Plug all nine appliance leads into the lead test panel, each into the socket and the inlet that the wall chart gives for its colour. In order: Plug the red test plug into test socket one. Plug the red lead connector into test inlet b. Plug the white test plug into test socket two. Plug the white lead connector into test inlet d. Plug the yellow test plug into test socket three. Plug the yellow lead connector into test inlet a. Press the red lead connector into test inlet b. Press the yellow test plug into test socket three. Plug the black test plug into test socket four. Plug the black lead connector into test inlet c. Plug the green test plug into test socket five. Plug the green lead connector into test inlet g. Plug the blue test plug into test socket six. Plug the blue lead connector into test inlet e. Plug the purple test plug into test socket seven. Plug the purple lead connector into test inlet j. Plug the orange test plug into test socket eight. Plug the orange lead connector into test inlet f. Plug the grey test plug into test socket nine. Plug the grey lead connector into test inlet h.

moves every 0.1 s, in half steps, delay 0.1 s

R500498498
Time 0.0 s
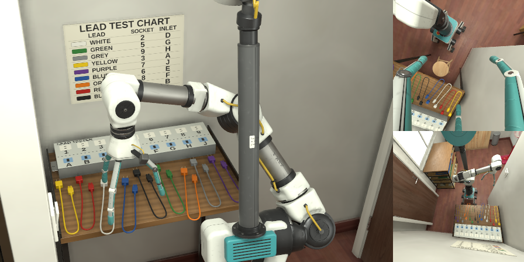C533 R467739530501600501403501478175t500404700i583548700m417548700e540697571

R502496498
R502492496e500494500
R502484494e502486496
R502472492502500500500e502478494
R502464492e502472496
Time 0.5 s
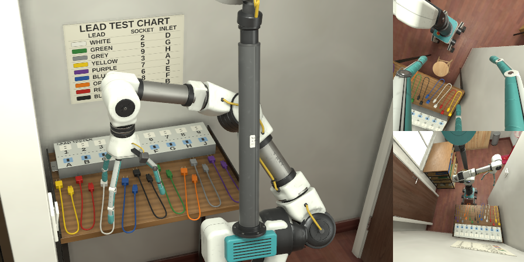C533 R467738530501600501403501478175t500404700i583548700m417548700e540696570

R504456494e502466496
R504448494502500502500e504460496
R506436484504500502500e506448480
R509424470508500504500e507436462
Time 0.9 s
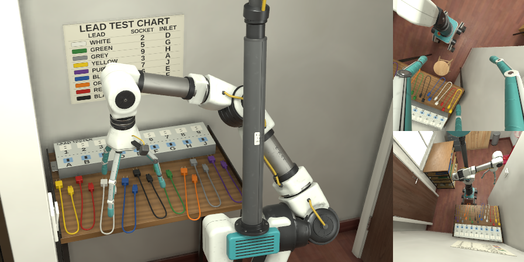C533 R467730529501600502403501478175t500404700i583548700m417548700e540690568

R509426462510500502500e509432454
R509430460510500502500e509430454
R507432464508500502500e509430456
R507434468508500502500e511432460
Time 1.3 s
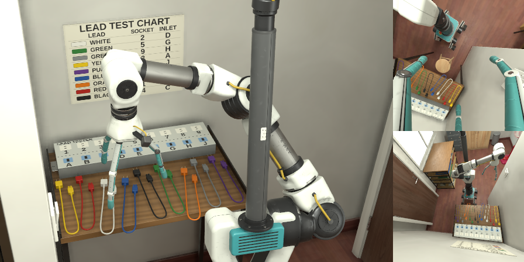C533 R469719524499600507403501478175t500404700i583548700m417548700e542679562

R507438470508500502500e511434464
R507438470508500502500e509436466
R507438472508500502500e509436468
R507438472506500502500e509436470
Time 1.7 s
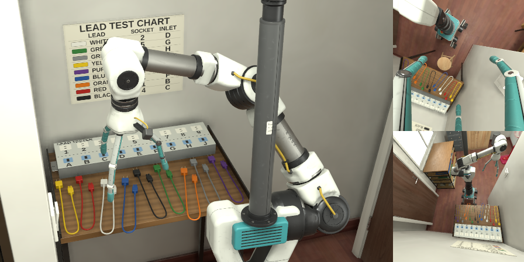C533 R470708519498599511403501478175t500404700i583548700m417548700e543668555

R507438474506500502500e507436470
R505438476506500502500e507438472
R505440478e507438474
R505442478506500502500e505440476
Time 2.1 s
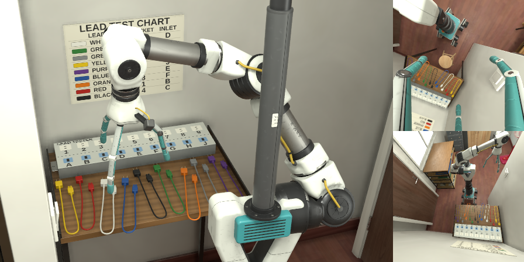C533 R471698515497599515403500478175t500404700i583548700m417548700e545657549

R506444480e505440478
R506444482e506442480
R504444482504500500500e504444480
R504440482e504442480
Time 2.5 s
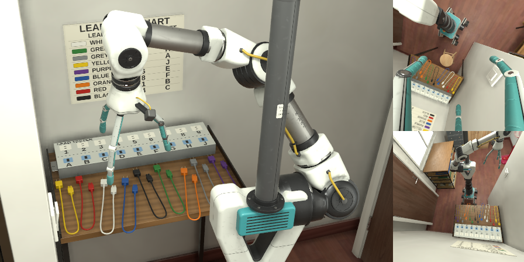C533 R471689513496598517403500478175t500404700i583548700m417548700e546647545

R504440484504500502500e504440482
R504442484504500502500e506440486
R504442488e504442486
R504442488e502444486
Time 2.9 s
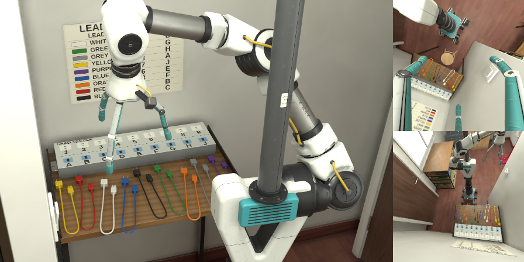C533 R472679510496598519402500478175t500404700i583548700m417548700e547638542

R504444490502500500500e502446488
R504444490e502446488
R504448490e502446490
R502446492502500500500e502446492
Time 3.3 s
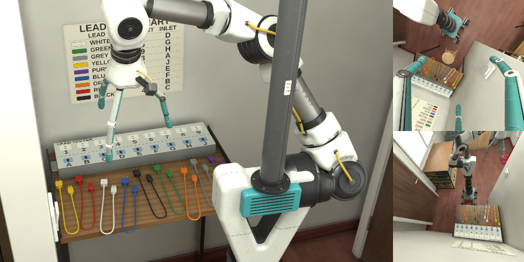C533 R472670509496598520403500478175t500404700i583548700m417548700e547629540

R502446492e502444494
R502442492e502442494
R502442492502500502500e502442494
R502442494e502444496
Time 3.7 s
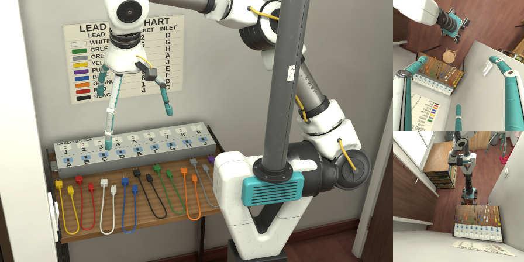C533 R472661508496598521403501478175t500404700i583548700m417548700e548619539

R502446494e500446498
R502446496e500446498
R502448496e500446498
R502448496e500448498
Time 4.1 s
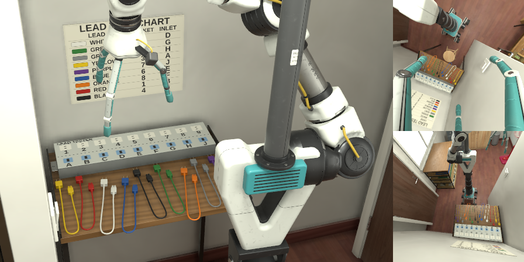C533 R472652508495598522402500478175t500404700i583548700m417548700e548610538

R502452496e500448498
R502458496e500450502
R500466498e500456504
R500476498e498468502
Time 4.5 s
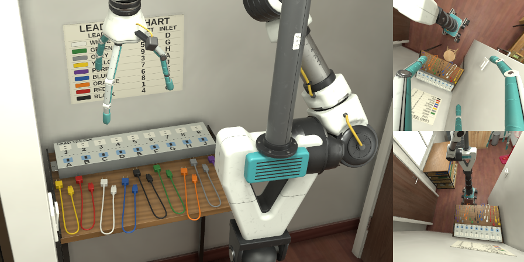C533 R473645508495598522402500478175t500404700i583548700m417548700e548602538

R500486498e498484500
R502492496e498494498
hold
hold
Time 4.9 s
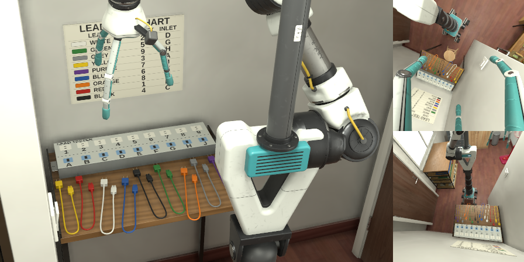C533 R472642508495598522402500478175t500404700i583548700m417548700e548598539

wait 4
R500498498498500500500
R500498500
R502498502496500500500
R502498504494498500500
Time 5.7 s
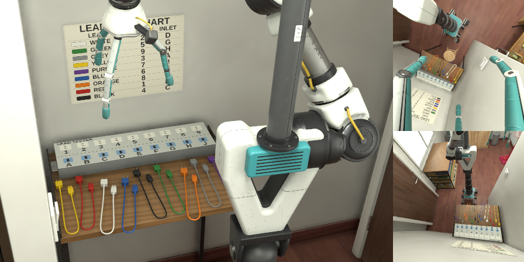C533 R472642508495598521402500478175t500404700i583548700m417548700e548598539

R502498504492498502500
R502498504490498502500
R502498504488498502500
R502496506486496502500
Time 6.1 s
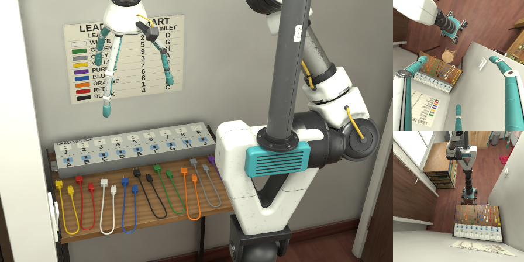C533 R472642508494598517403498477175t500404700i583548700m417548700e549599542

R502498508484496502500e501514544
R502498510484496502500e499518546
R502498510482496502500e499520550
R502496510482496504500e503522550
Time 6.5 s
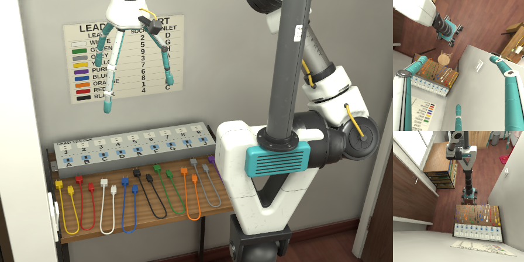C533 R473642509493599508403495475175t500404700i583548700m417548700e549601549

R502496512480496504500
R504496514478496505500
R504496516476496505500
R502496518474498505500
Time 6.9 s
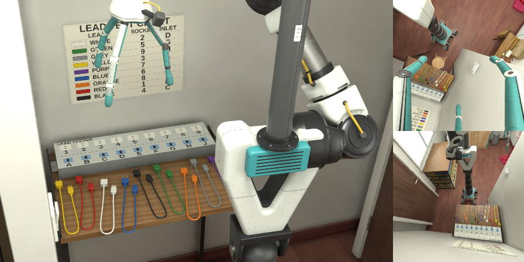C533 R473642511491600497404490474175t500404700i583548700m417548700e550604557

R504498520474498505500e506540568
R504498520472498507500e506548572
R505498522470496507500
R505496526468496507500
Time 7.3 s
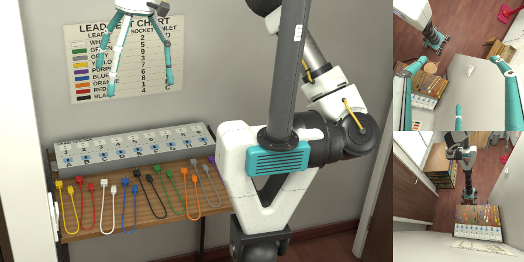C533 R473642513488598482405484474175t500404700i583548700m417548700e551610568

R505496528468498507500
R507498528466498509500e512566574
R507500530466500509500e514576576
R507500534464500509500e514584576
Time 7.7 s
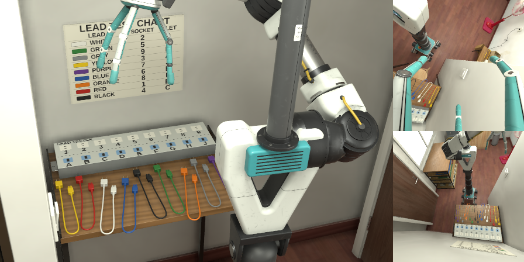C533 R473641517485592464406475477175t500404700i583548700m417548700e553619580

R507502540464500509500e516588572
R509502542462500509500e520592568
R509504542460502509500e522600566
R509506544460504509500e523606561
